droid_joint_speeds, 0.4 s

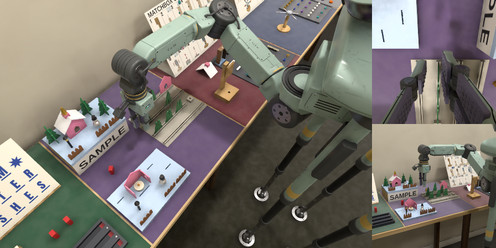R joints 28 111 -81 104 -68 93 0, 645 222 150, 0 1 -100, 98 -20 0, 20. Torso joints 614. Base. Camera 305 590 827, 25 -52 -82, -90 -44 0

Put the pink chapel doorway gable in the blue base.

[0.57, -0.10, 0.08, 0.11, -0.06, 0.06, -0.45, 0.83, 0.000, 0.000, 0.000, 0.000]
